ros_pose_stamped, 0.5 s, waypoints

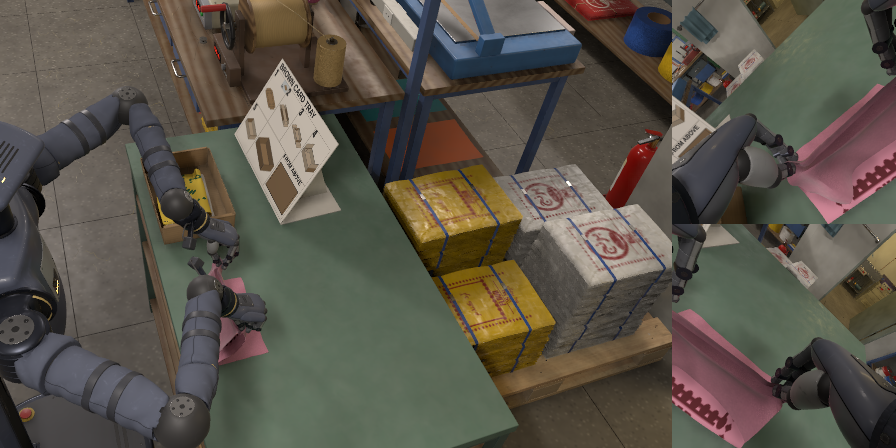R 508 -130 946, -2 2 -100, 99 16 -2, 0, tips 16 40 125, 25 51 126, 4 49 125, -10 43 56, -22 42 51. L 504 70 945, -2 -1 -100, -99 12 2, 0, tips 15 -38 125, 26 -48 125, 8 -50 126, -10 -43 56, -22 -42 51. Base. Camera 245 -1033 2270, 31 62 -72, 93 -34 11
right_pose: {position: {x: 0.5079, y: -0.1303, z: 0.9460}, orientation: {x: -0.650, y: -0.760, z: 0.000, w: 0.013}}
right_gripper: {position: 0.0000}
right_thumb: {thumb_x: 0.0157, thumb_y: 0.0395, thumb_z: 0.1253}
right_index: {index_x: 0.0246, index_y: 0.0506, index_z: 0.1257}
right_middle: {middle_x: 0.0039, middle_y: 0.0487, middle_z: 0.1252}
right_ring: {ring_x: -0.0100, ring_y: 0.0429, ring_z: 0.0559}
right_little: {little_x: -0.0218, little_y: 0.0418, little_z: 0.0512}
left_pose: {position: {x: 0.5040, y: 0.0702, z: 0.9445}, orientation: {x: 0.663, y: -0.749, z: -0.002, w: 0.013}}
left_gripper: {position: 0.0000}
left_thumb: {thumb_x: 0.0154, thumb_y: -0.0375, thumb_z: 0.1252}
left_index: {index_x: 0.0259, index_y: -0.0480, index_z: 0.1250}
left_middle: {middle_x: 0.0084, middle_y: -0.0501, middle_z: 0.1256}
left_ring: {ring_x: -0.0100, ring_y: -0.0429, ring_z: 0.0558}
left_little: {little_x: -0.0220, little_y: -0.0420, little_z: 0.0506}
base: {forward: 0.0000, left: 0.0000, turn_left: 0.000}

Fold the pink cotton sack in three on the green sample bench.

right_pose: {position: {x: 0.4917, y: -0.1310, z: 0.9754}, orientation: {x: -0.649, y: -0.760, z: 0.011, w: 0.026}}
right_gripper: {position: 0.0005}
right_thumb: {thumb_x: 0.0172, thumb_y: 0.0658, thumb_z: 0.1138}
right_index: {index_x: 0.0201, index_y: 0.0376, index_z: 0.1198}
right_middle: {middle_x: 0.0051, middle_y: 0.0377, middle_z: 0.1187}
right_ring: {ring_x: -0.0099, ring_y: 0.0425, ring_z: 0.0559}
right_little: {little_x: -0.0215, little_y: 0.0418, little_z: 0.0512}
left_pose: {position: {x: 0.4880, y: 0.0697, z: 0.9743}, orientation: {x: 0.663, y: -0.748, z: -0.013, w: 0.026}}
left_thumb: {thumb_x: 0.0175, thumb_y: -0.0638, thumb_z: 0.1144}
left_index: {index_x: 0.0200, index_y: -0.0366, index_z: 0.1197}
left_middle: {middle_x: 0.0045, middle_y: -0.0387, middle_z: 0.1187}
left_ring: {ring_x: -0.0099, ring_y: -0.0425, ring_z: 0.0559}
left_little: {little_x: -0.0216, little_y: -0.0420, little_z: 0.0505}
